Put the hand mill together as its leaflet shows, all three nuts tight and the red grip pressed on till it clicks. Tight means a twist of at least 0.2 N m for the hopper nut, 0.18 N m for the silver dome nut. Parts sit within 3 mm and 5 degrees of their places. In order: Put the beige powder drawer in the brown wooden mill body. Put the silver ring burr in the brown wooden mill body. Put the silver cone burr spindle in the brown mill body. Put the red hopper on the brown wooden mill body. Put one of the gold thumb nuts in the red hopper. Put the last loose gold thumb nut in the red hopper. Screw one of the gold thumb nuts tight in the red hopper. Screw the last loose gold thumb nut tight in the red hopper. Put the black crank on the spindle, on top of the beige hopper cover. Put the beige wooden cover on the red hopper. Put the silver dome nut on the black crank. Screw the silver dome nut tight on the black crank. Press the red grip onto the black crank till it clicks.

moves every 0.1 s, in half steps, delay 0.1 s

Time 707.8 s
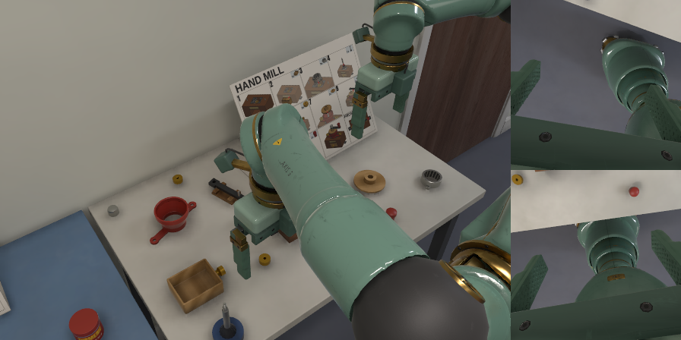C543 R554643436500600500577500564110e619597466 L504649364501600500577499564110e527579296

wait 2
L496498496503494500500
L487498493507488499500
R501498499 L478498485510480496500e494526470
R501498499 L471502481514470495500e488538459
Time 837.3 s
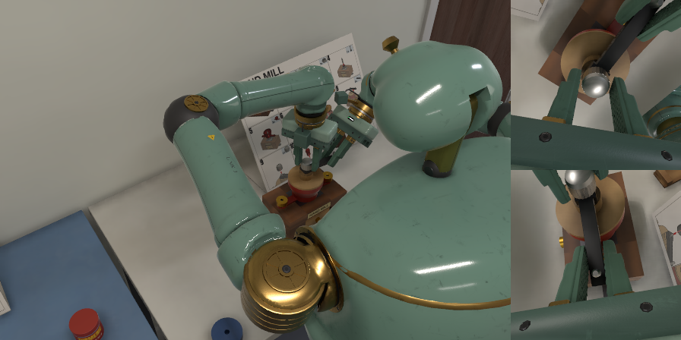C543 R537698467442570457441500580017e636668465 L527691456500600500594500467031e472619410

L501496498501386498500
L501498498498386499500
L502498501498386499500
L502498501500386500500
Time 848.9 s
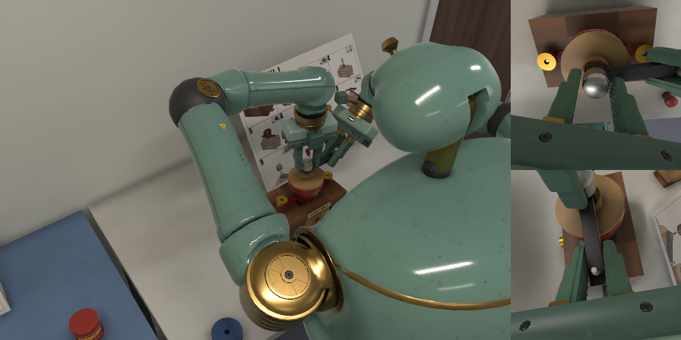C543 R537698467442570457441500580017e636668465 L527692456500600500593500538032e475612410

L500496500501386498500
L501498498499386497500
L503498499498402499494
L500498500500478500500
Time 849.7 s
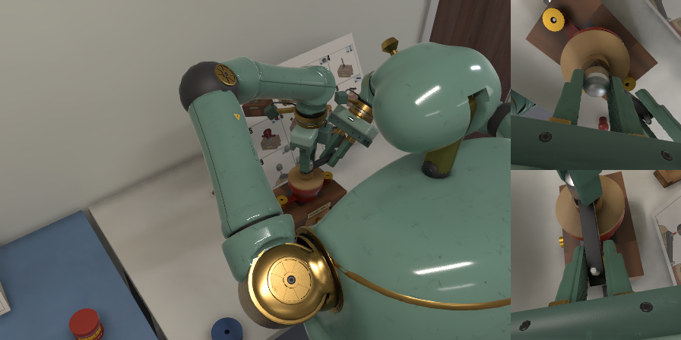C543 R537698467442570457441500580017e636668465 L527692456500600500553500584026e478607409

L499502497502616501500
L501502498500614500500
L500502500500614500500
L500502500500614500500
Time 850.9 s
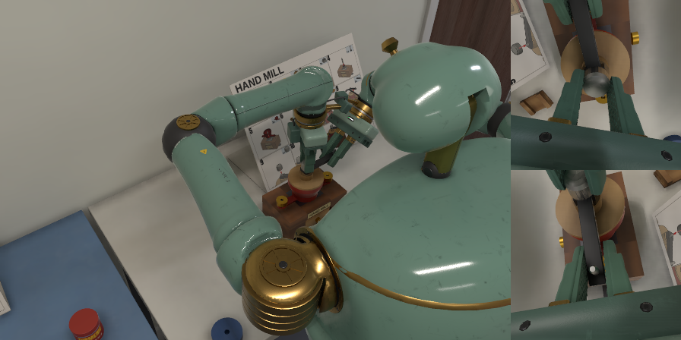C543 R537698466442570457441500580017e636668465 L527691456500600500498500400026e468636411

L499504497500614500500
L501506498500614500500
L501506498500616500500
L501506498499616502500
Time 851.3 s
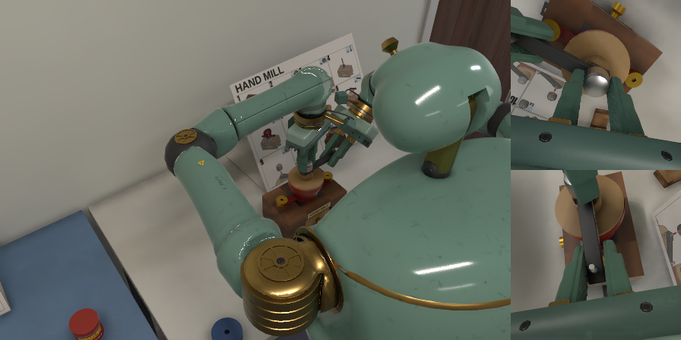C543 R537698467442570457441500580017e636668465 L527691456501600500432501427026e468642411

L501506498499614502500
L501506498500614500500
L502506497498616499500
L502506497498616499500e515548495
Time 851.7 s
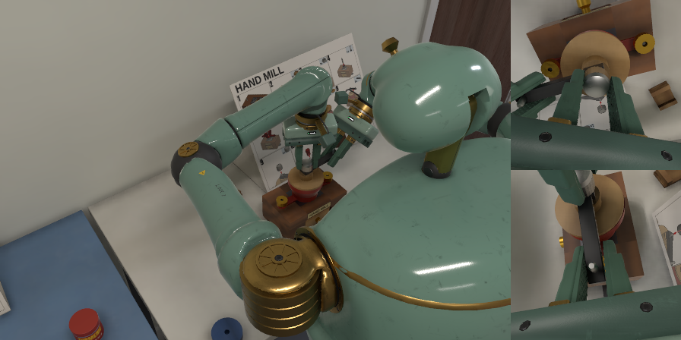C543 R537698466442570457441500580017e636668465 L527691456500600501401500511026e470651411

L501506498498600499514
L501506498500522500500
L501506498500438500505
L501498498500394500500
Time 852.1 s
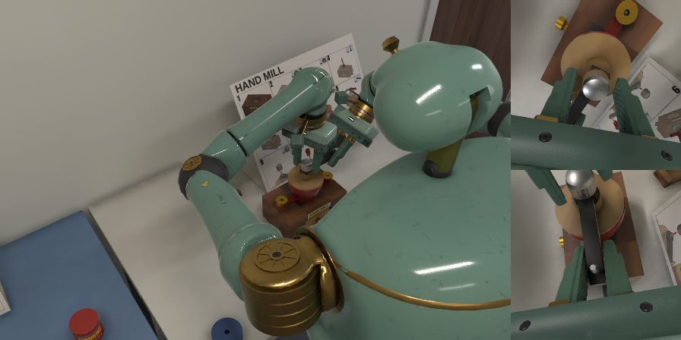C543 R537698467442570457441500581017e636668465 L527692456500600500412500548040e471654411

L499498497500386500500e487464501
L500498500500386500500
L500498500500386500500
L500496500502386501500
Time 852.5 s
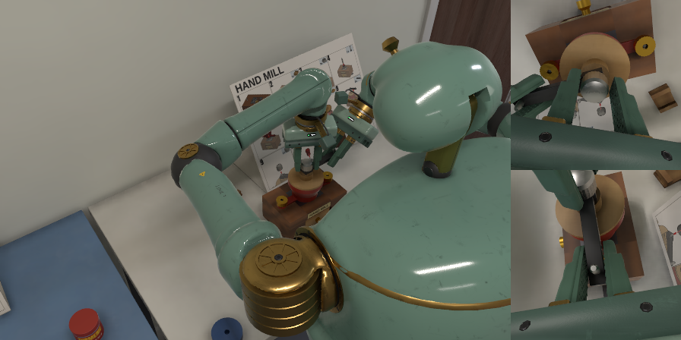C543 R537698467442570457441500580017e636668465 L527692456500600500405500469032e469645411

L501498498502386501500e494464498
L501498498501386498500
L500498500501386498500
L498498499500384500500
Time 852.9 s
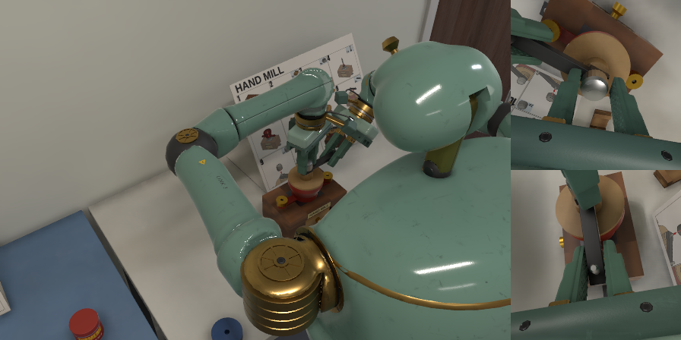C543 R537698467442570457441500580017e636668465 L527692456500600501449501414032e468640411

L501498498500384500500
L501498498500386500500
L500498500500386500500
L500498500499386497500
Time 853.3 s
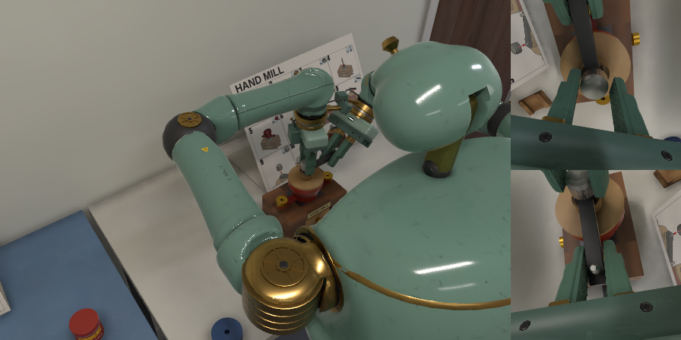C543 R537698467442570457441500580017e636668465 L527692456500600500530501405032e469630411

L501498498499386497500
L501498498500386500500
L501496498500386500500
L503496499500386500500
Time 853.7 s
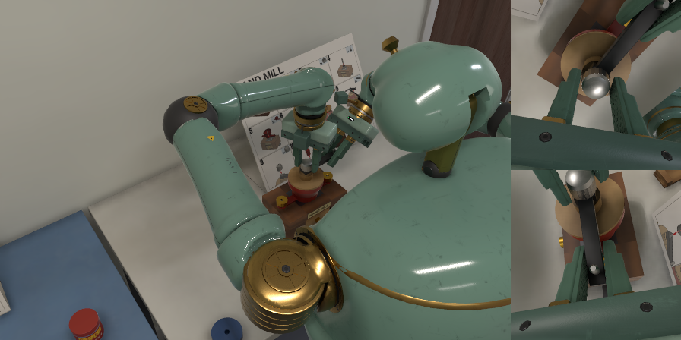C543 R537698467442570457441500580017e636668465 L527692456500600500595500467032e471619410

L501498498500386500500
L500498500500386500500
L500498500501394498500
L500498500501432498500
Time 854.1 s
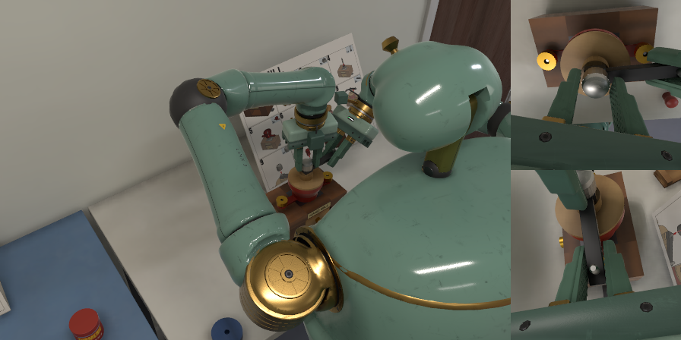C543 R537698467442570457441500580017e636668465 L527692456500600500588500547032e476611409

hold
hold
L501498498500500500482
hold
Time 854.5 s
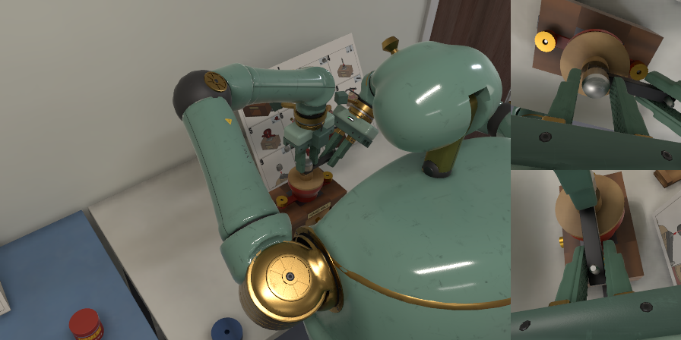C543 R537698467442570457441500580017e636668465 L527692456500600500577500564032e476610409

hold
hold
L501500498500508500500
L501500498500546500500
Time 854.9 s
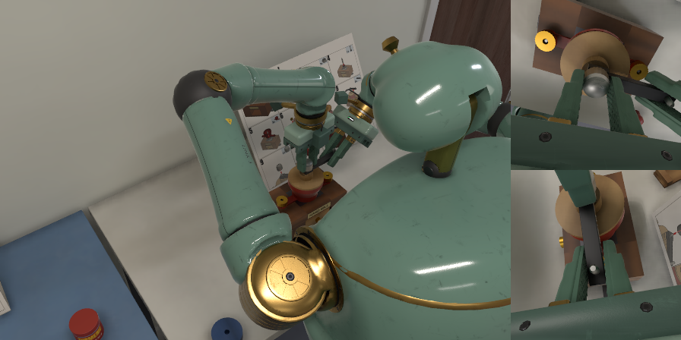C543 R537698467442570457441500580017e636668465 L527692456500600500577500564025e476610409

L501500498500590500500
L498500499500612500500
L498502499500614500500
L501502498500614500500
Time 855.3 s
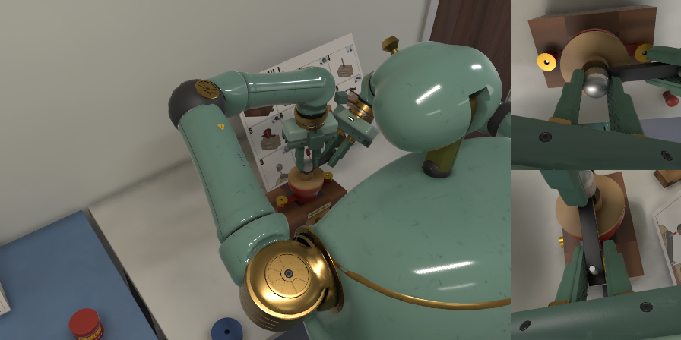C543 R537698466442570457441500581017e636668465 L527692456500600500600500507025e472618410

L501502498500616500500
L501502498498616499500
L499502497500616500500
L501502498500616500500
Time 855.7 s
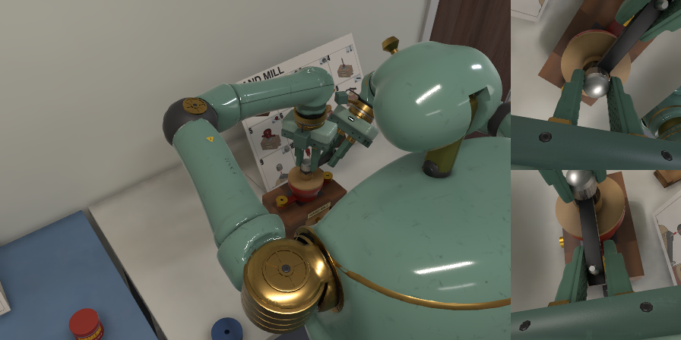C543 R537698466442570457441500581018e636668465 L527692456500600500573500431025e469627411

L501502498500608500500
L501502498500570500500
L502502497500528500500
hold
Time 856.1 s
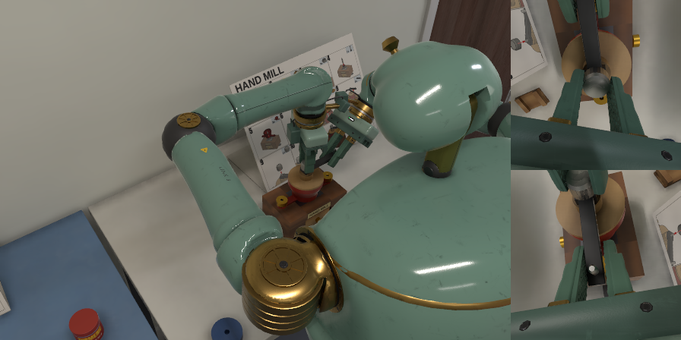C543 R537698466442570457441500580018e636668465 L527692456501600500522500402026e468632411

hold
L501502498500524500500
L501502498500548500500
L499502497499558502500
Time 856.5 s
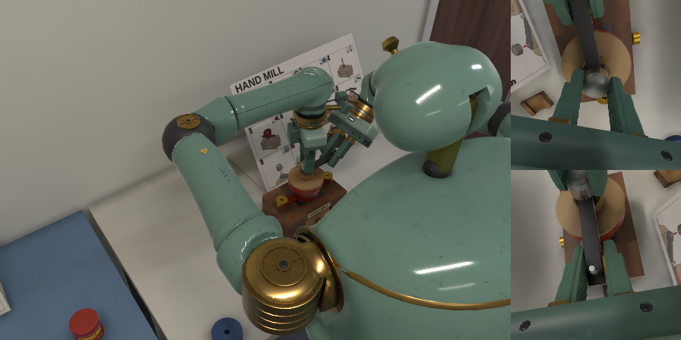C543 R537698466442570457441500581018e636668465 L527692456500600501514501401026e468633411

L499502497499554502500
L501502498500534500500
hold
L501502498500502500500
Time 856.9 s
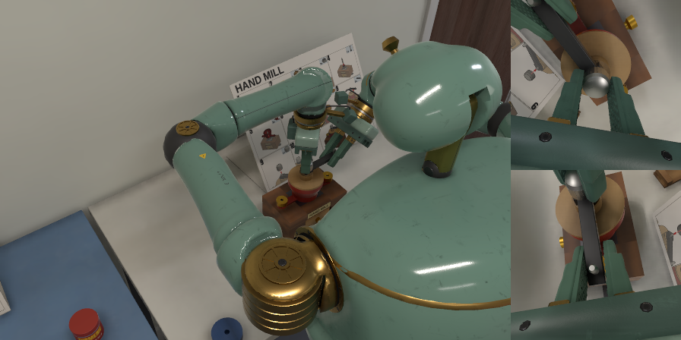C543 R537698466442570457441500581017e636668465 L527692456500600500478501402026e468636411

hold
L501502498500504500500
L501502498500522500500
L501502498500538500500
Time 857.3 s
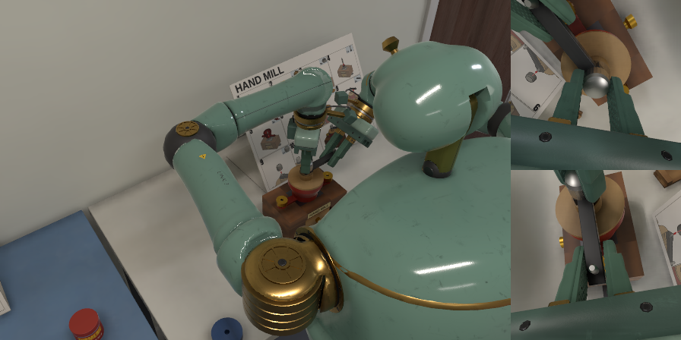C543 R537698466442570457441500581017e636668465 L527692456500600500477501403026e468636411

L501502498500530500500
hold
hold
R500500500500498500518 L502502497500502500515
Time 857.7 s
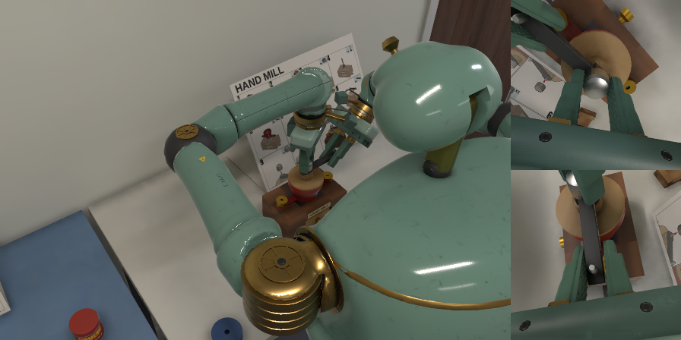C543 R537698466442570457441500581018e636668465 L527692456500600501459501409026e468638411

L502502497500502500513
hold
hold
hold
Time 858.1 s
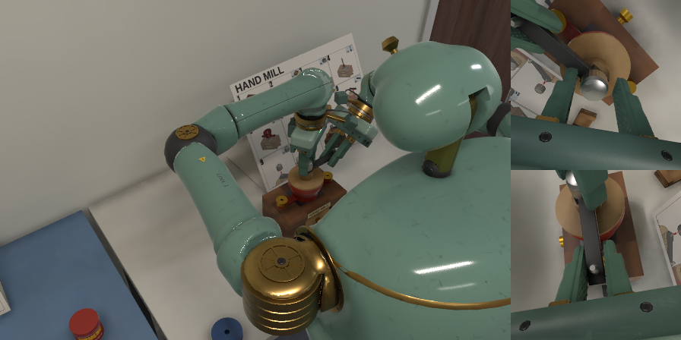C543 R537698467443570457440500580017e636668465 L527692456500600501458501409038e468638411

hold
R500498500
hold
R501496498 L498494499
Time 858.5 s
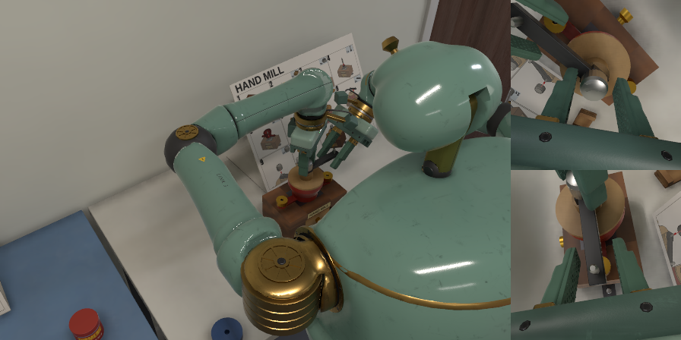C543 R537698467443570457440500580036e636668465 L527692456500600501459501409038e468638411

R501478498 L498476499
R501456498500502500500 L495458497
R508432495502506497500 L469454482
R517422492505512492505 L439462465
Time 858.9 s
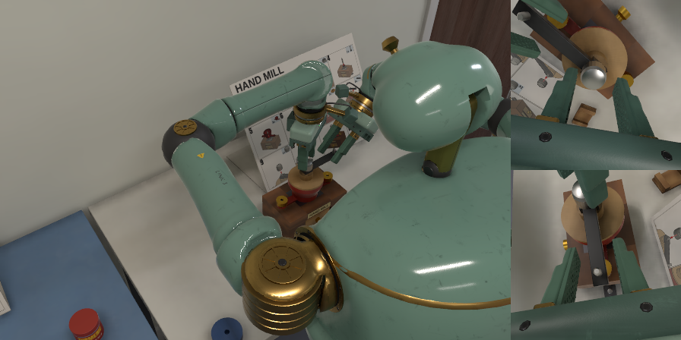C543 R538690467442570458442500581036e637664467 L524686455500600501459501409038e466634410

R537446484513528480500 L416478452498500499500
R560486477517544466508 L409492450
R575520473517552459500 L405502448
R577542474515552459503 L404504449e427514426
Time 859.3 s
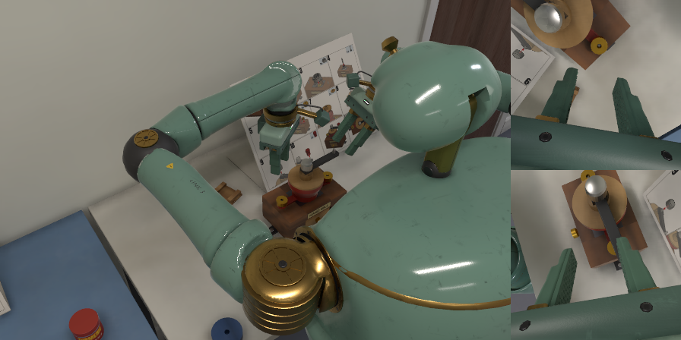C543 R549684462451585482466500594044e646653466 L506683445501600501459501409038e450632397

R572564473510550459500 L402506448e433518423
R568576473505546460503 L404506449
R565584473501542462500 L404506449
R562584474500540464500 L406504450
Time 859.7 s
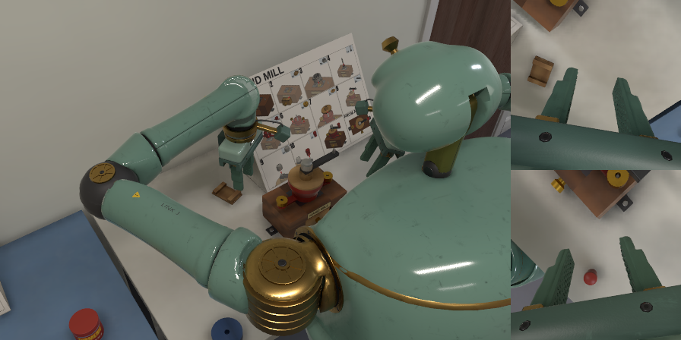C543 R562697458470595499496500600050e650651464 L488684437501600501459501409038e439635385

R564584472497540465500 L423504457
R559580472496538466503 L444502468
R549568477496532473500 L470502483
R534550484496522481500
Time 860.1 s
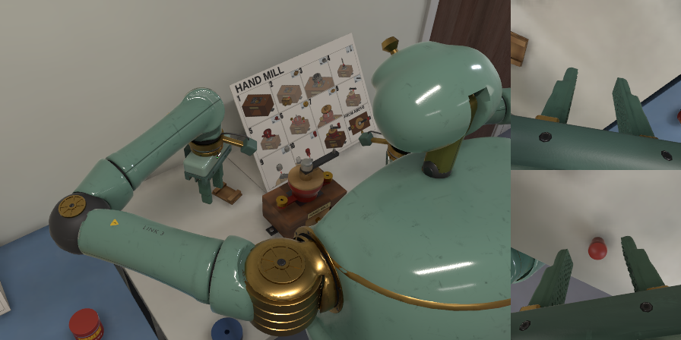C543 R574714452494600502524500597053e649655464 L473684429500600501459501409038e432637370

R517526492497510491500
R505508496498504496500
hold
hold
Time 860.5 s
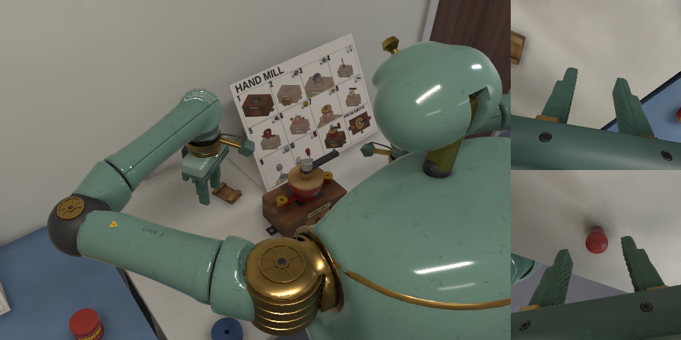C543 R577719451500600500532500595053e648657464 L473685429500600500459500409038e431637369

R503508499
R503518499
R504534498
R503546499
